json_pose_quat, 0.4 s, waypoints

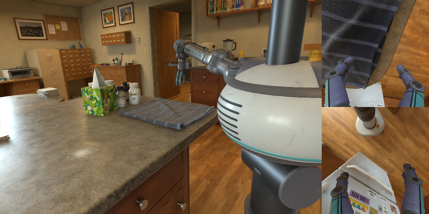R 269 55 1098, 0 0 -100, 0 100 0, 83, tips 0 -50 96, 8 49 97, -8 49 97. L -64 614 1036, -3 7 -100, 55 83 4, 69, tips 0 40 96, 8 -40 97, -8 -40 97. Camera -282 -329 1197, 11 95 -28, 99 -13 -5
{"right": {"position": [0.269, 0.055, 1.098], "rotation": [0.001, -0.001, 1.000, 0.000], "gripper": 0.083, "thumb": [0.000, -0.050, 0.096], "index": [0.008, 0.049, 0.097], "middle": [-0.008, 0.049, 0.097]}, "left": {"position": [-0.064, 0.614, 1.036], "rotation": [0.024, -0.289, -0.957, -0.029], "gripper": 0.069, "thumb": [0.000, 0.040, 0.096], "index": [0.008, -0.040, 0.097], "middle": [-0.008, -0.040, 0.097]}}

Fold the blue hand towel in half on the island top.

{"right": {"position": [0.270, 0.055, 1.098]}, "left": {"position": [0.003, 0.551, 1.045], "rotation": [0.003, -0.293, -0.956, 0.000], "gripper": 0.070, "thumb": [0.000, 0.041, 0.096]}}
